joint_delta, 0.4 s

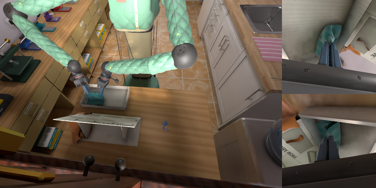R joints 70 70 -109 124 28 -34 -11, 618 -291 66, 51 35 -79, -84 0 -54, 3. L joints 79 13 -117 112 25 -61 29, 617 -190 68, 51 -34 -79, 84 1 54, 3. Torso joints 828. Base. Camera 1087 207 868, -52 -10 -85, -12 99 -5

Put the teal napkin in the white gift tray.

R435505527503388507562497 L472493489503443472519497 B500500500
